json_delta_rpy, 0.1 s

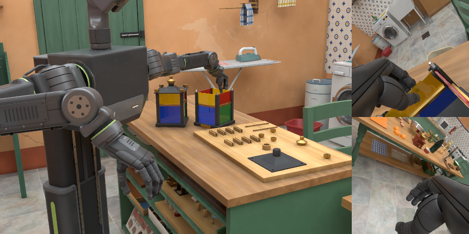R 416 -342 227, 0 0 -100, 94 34 0, 40, tips 13 13 104, 18 66 105, 3 66 106, -10 66 102, -23 68 92. L 60 882 164, -2 1 -100, -26 -97 0, 0, tips 13 -33 104, 20 -46 105, 6 -45 105, -9 -36 47, -18 -35 43. Base. Camera 848 -928 572, -49 83 -26, 87 50 -3

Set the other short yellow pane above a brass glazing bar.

{"left": {"position": {"x": -0.4, "y": 0.3, "z": 0.2}, "grip": 0.01, "thumb": {"thumb_x": 0.3, "thumb_y": 5.4, "thumb_z": 2.0}, "index": {"index_x": 0.5, "index_y": -1.6, "index_z": 0.7}, "middle": {"middle_x": 0.3, "middle_y": -2.1, "middle_z": 1.4}}}
